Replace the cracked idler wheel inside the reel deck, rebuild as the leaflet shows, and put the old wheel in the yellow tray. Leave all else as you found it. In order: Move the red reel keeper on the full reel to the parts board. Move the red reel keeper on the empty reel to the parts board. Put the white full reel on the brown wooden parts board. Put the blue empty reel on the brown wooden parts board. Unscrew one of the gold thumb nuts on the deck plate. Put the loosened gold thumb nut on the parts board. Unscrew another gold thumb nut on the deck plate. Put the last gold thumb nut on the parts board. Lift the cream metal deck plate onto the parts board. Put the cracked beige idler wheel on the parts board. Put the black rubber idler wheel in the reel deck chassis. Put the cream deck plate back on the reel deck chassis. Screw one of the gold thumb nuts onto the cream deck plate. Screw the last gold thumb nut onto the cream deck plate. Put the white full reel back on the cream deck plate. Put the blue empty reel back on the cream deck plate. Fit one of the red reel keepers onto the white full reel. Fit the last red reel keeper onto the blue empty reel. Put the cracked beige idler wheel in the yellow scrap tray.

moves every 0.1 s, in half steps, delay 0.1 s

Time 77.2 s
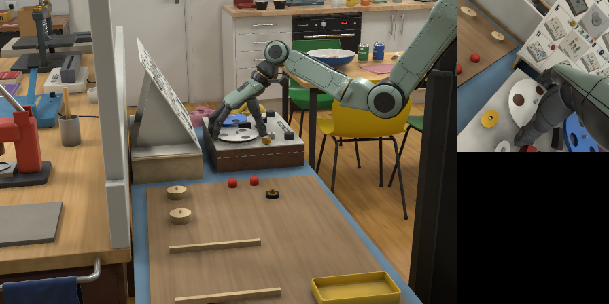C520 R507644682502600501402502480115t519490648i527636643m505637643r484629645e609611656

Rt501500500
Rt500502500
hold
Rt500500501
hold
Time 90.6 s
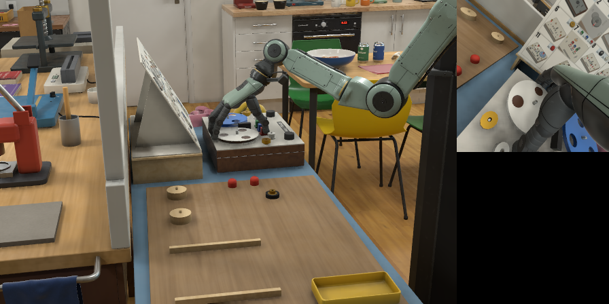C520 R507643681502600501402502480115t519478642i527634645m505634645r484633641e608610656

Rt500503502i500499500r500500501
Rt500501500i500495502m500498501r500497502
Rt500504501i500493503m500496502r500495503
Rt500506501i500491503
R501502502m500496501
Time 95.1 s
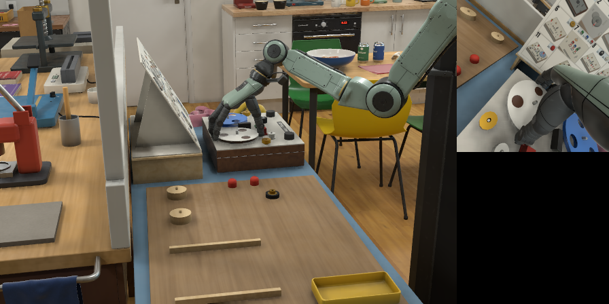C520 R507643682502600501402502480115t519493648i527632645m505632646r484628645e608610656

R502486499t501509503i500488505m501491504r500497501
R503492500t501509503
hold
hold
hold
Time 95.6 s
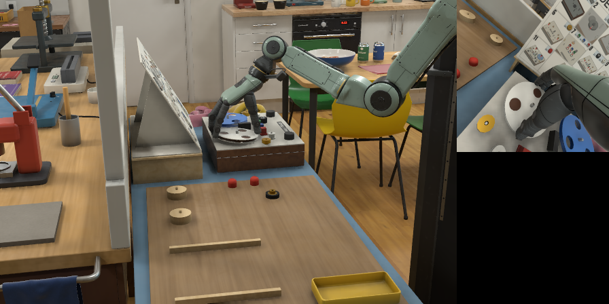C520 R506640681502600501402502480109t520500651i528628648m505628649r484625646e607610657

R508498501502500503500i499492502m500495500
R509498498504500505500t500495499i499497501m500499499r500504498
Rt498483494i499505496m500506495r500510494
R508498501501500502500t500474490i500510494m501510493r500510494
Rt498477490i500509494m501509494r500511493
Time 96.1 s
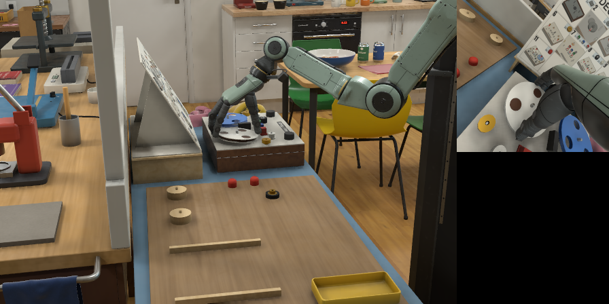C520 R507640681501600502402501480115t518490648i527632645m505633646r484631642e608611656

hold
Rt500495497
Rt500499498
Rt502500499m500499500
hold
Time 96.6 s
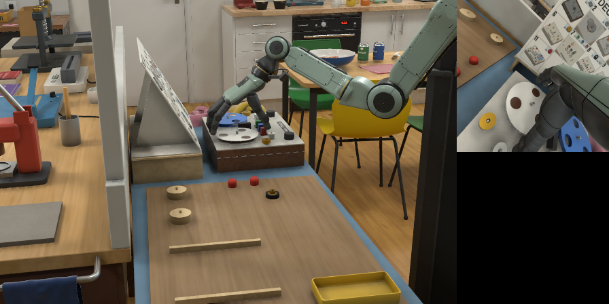C520 R507640681500600503402501480115t518473640i527639640m505640641r484640637e609611656

R500506500
R500520500
R500522500t500504502i500496503m500497503r500497502
Rt500505503i500495504m500496504r500495503
Ri500494504m500495504r500495503
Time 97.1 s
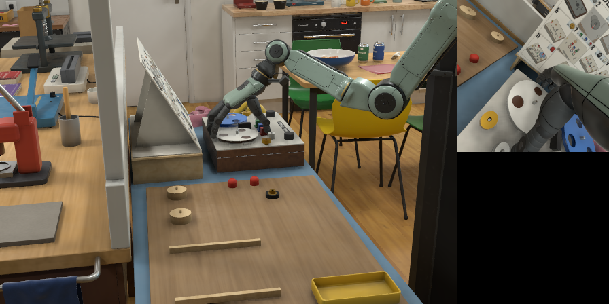C520 R507643681500600503402501480115t519475641i527637642m505638643r484638638e609611656

Ri500495503m500495503r500496503
Rt500501501i500498501r500497503
Rt500502500m500498500
Rt500503501i500497501m500498500
Rt500502501
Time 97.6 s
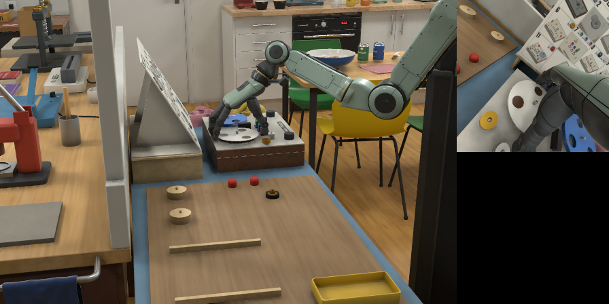C520 R507643681500600503402500480115t519481644i527633645m505633646r484633642e609611655

R503502500i500497501m500498501
Ri500497501m500497501
R503504500i500496501
hold
R503504500i499496502m500497501
hold
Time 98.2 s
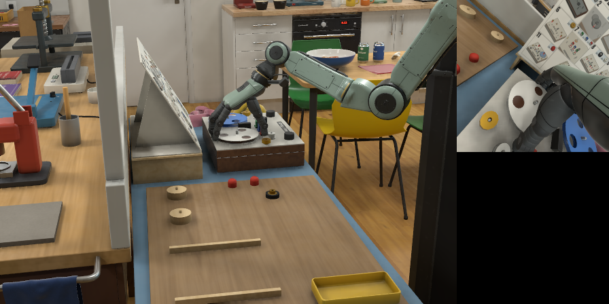C520 R507644681500600503402500480115t519481644i528632645m505632646r484633642e610611655

hold
Ri500495502
hold
R500500500
R494496499500500500500
R494494499t500502501i500497501m500499500r500496502
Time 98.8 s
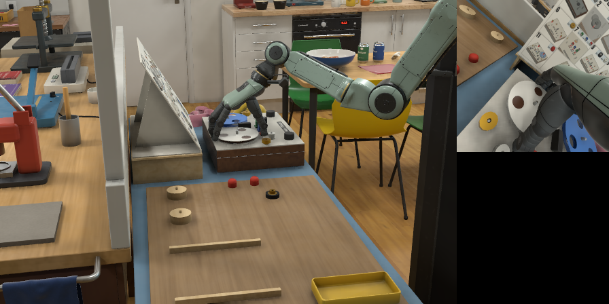C520 R506643681499600502402500480115t519481644i527630646m505631647r484633642e609611655

Rt500504501i500497501m500499500r500493503
R499498498t500510502i500495501m500498500
Rt500514503i499492502m500496501
Rt500511503
hold
R503500500i500493502
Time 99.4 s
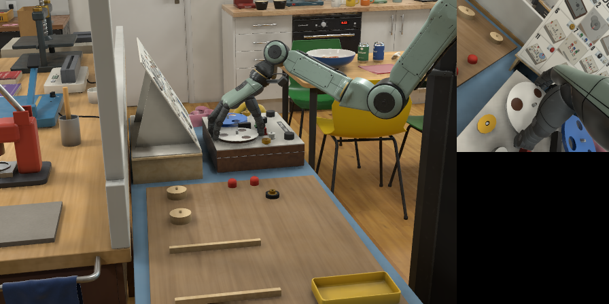C520 R505643681499600503402500480115t519488646i527627647m505628648r484626645e609611656

R507500502t500510502r500499500
R507498502i500492503m500497501
R506494501m500495501r500499500
R504492502
R503490500t500503501i499493502m501496501
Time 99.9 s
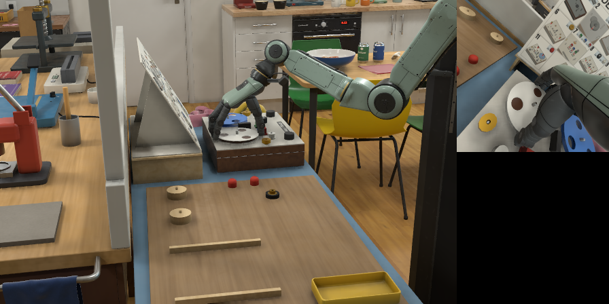C520 R506642681499600503402500480115t519490647i528629647m505630648r484625645e609611656

R503490500t500499500i499495502m501497501
Rt500498499i499496501m501498500
Rt500499500m500499500
Rt500494499i499500500m500499500r500505499
R500500500m500499501
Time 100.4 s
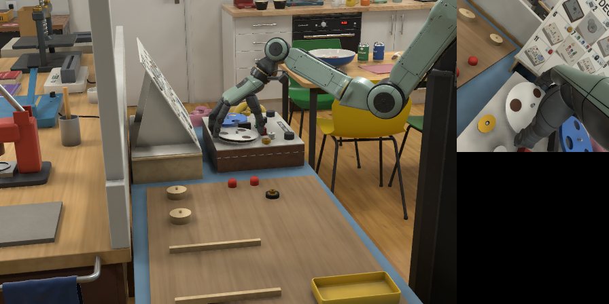C520 R506641681499600503402500480115t519489647i528629647m505630648r484625645e609611656

hold
Rm500498501
Ri500498501
hold
Rm500498500
R504500502
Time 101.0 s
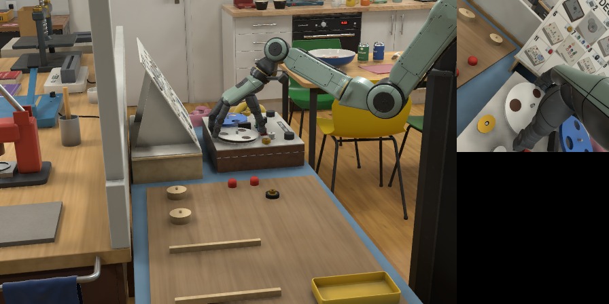C520 R506641681499600503402500480115t519484646i527629648m505629649r484629644e608611656

R507500502
Ri500498500
hold
Ri500496501m501496501
hold
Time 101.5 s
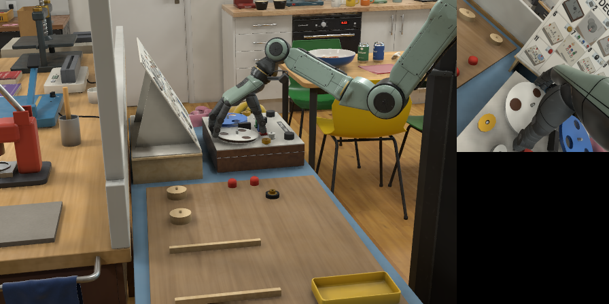C520 R506641681499600503402500480115t519484646i528630647m505630648r484629644e609611656

hold
R504502499
R504506499i499496502m500495501
R504510502
R504510502500500500500i499495502
R504508502i499495501m500495500
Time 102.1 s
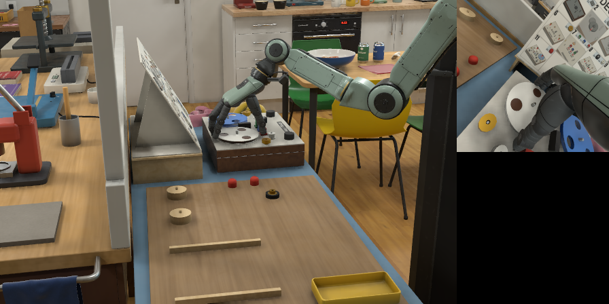C520 R506642681499600503402500480115t519484646i527630647m505630648r484629644e609611656

R506508501
R506508501i499495501m500495500
Ri500494502
hold
hold
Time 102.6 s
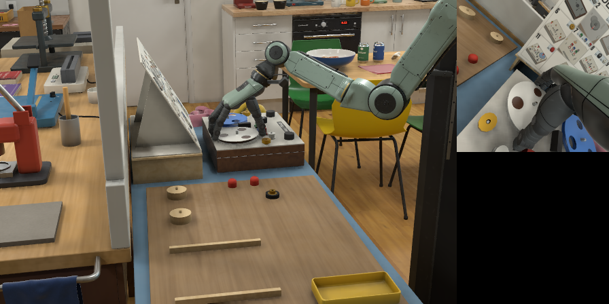C520 R506643681499600503402499480115t519484646i527629647m505629648r484629644e609611655

R506502501t500503501i500498500m501499500r500495501
R504502499t500506502i500499500m501500500r500492501
Rt500509502i499500500m500501500r500490501
R503502500i500501500r500498500
Rt500507502i500494502m500496501r500502500
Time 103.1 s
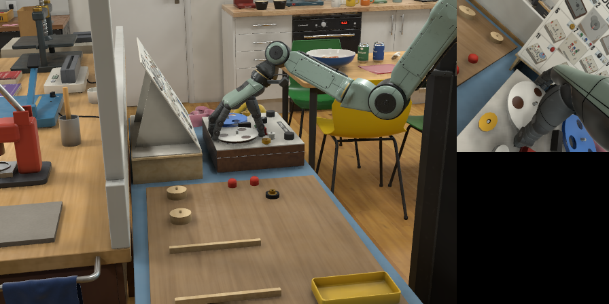C520 R506643681499600503402499480115t520490648i527631646m505631647r484624645e609611655

Rt500516503i500487503m501492501
Rt500525503i499482504m501489501r500500501
Rt500525503i499484504
R503500500t500528504i499480506m501486503r500495501
R501490502r500496501
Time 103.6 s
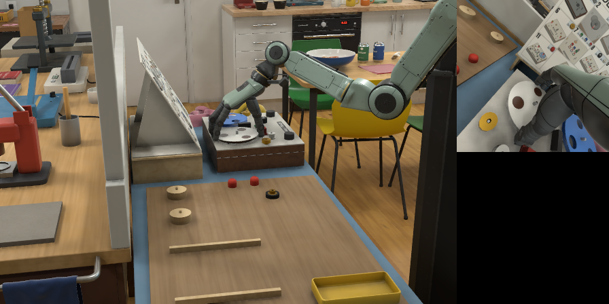C520 R506643681499600503402500480115t519492648i528630647m505630647r484625646e609611655

R501482502
R501484502r500496501
Rt500527504m500490502
Rt500528501i499487503m500486501
R494500499r500499500
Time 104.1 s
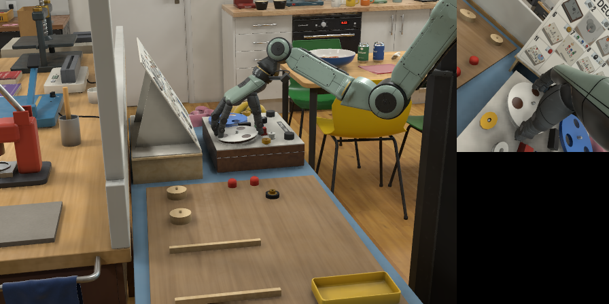C520 R507640681499600502402499480105t521497650i527618651m505625650r484621647e609611656

Rt499520501i500491502m500489500
R494500499504500499500t499507501i500498500m500497500
R494498499506500498500t500500501i500502499m500501499r500501500
R496500498506500498500t500500501m501502499r500502500
R496500498t500501500i500502499r500502500
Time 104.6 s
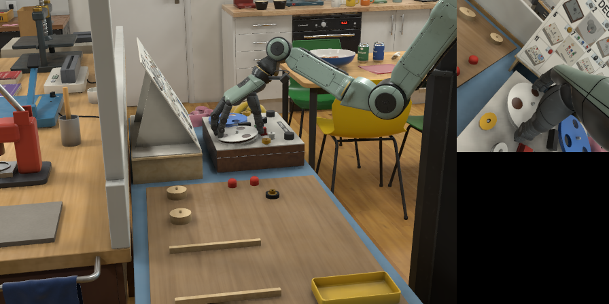C520 R507640681499600505402500480109t521494650i527618651m505626649r484621647e609611655

Rt499501500i500503500m500502499r500502500
Rt499499500i500505500m500504499r500504499
Rt499492497i500510497m500507497r500508497
Rt498485493i500515493m500509495r500511494
Rt499484492i500515492m500509493r500511494
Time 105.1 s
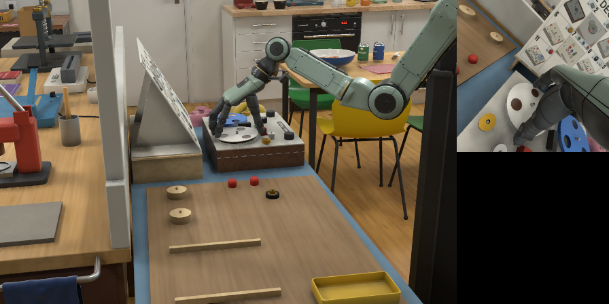C520 R506640681499600505402500480115t520485646i527630647m505634646r484630643e609611655

Ri500507495m500506496
Rm500502499
R497504500t500498498i500499500m500499501r500501499
R494510499499500498500t500500498m500498501
R494512499t500501500m500498501
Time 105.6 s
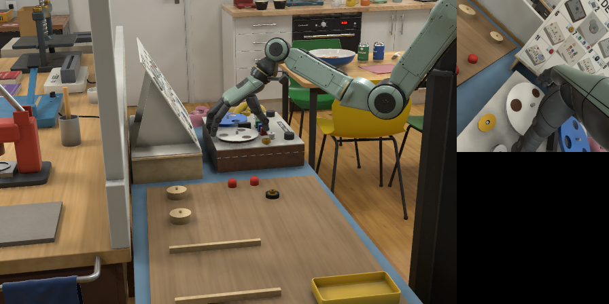C520 R506641681500600505402501480115t520475641i527636642m505638643r484637639e608611655

R497510500
R500506500
hold
hold
Rt500502501i500497502m500497502r500497502
Rt500504502i500495503m500495503r500495503
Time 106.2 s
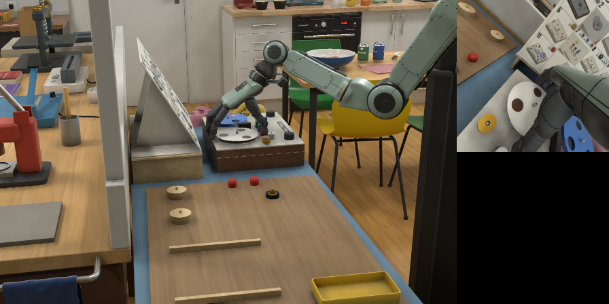C520 R506643681500600505402501480115t520476641i527636642m505636643r484637639e608611655

Rt500504502i500495503m500495503
Rt500503502i500495503m500496503r500496503
Rm500497502r500497502
Rt500502502
Rt500501500r500498501
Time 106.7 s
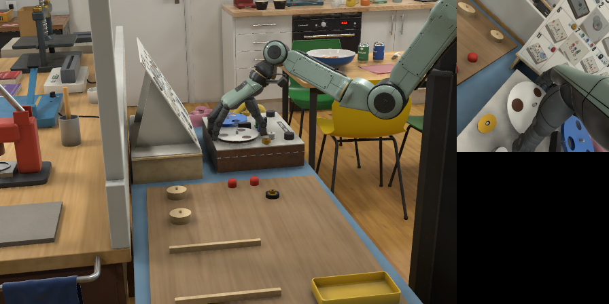C520 R505643681500600505402501480115t520481644i527629647m505630648r484630643e608611655

Rt500504501i500497501m500499500r500495502
Rt500509502i500494502m500497500r500495502
R506500501t500513503i500492503m500496501
R508502501i500493502
R507504502t500508502i500490503m500495502r500498500
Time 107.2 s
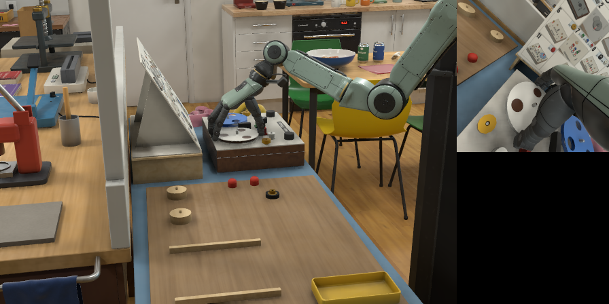C520 R506643681500600505402501480115t520490646i527629647m505628648r484625646e609611655

R506506501i499489504m500493502r500498500
Rt500506501
R506506501t500504501i499491503m500496501r500498500
Rt499501500i499493502m501497500r500499500
Rt499498500i499495502m501498500
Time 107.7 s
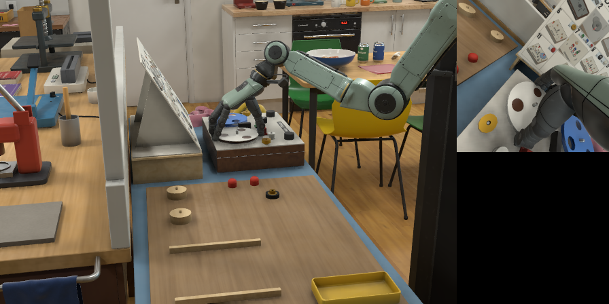C520 R506643681499600505402500480115t520489647i528629648m505628649r484623645e609611655

R504508502t499497499i499496501m501499500
R503510500500500500500t500497499i499496501
R503510500501500502500t500498499i500497501m500499500
R503510500500500500500t500501500i500496501r500499500
Rt500498501i500499500m500501500r500506498
